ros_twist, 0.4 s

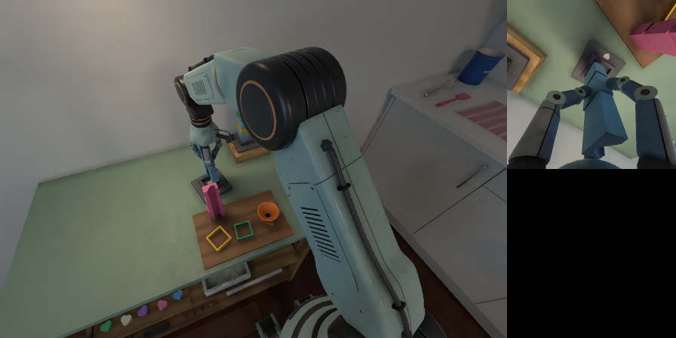R 554 131 150, 0 0 -100, -26 97 0, 35, tips 0 -9 146, 30 16 147, -29 17 147. Base. Camera 44 181 667, 60 -25 -76, -38 -92 0

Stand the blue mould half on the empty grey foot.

twist: {linear: {x: 0.001, y: -0.001, z: -0.004}, angular: {x: 0.00, y: 0.00, z: 0.00}}
gripper: {position: 0.020}
thumb: {thumb_x: 0.000, thumb_y: 0.000, thumb_z: 0.000}
index: {index_x: 0.000, index_y: 0.000, index_z: 0.000}
middle: {middle_x: 0.000, middle_y: 0.000, middle_z: 0.000}
cmd_vel: {linear: {x: 0.000, y: 0.000}, angular: {z: 0.000}}
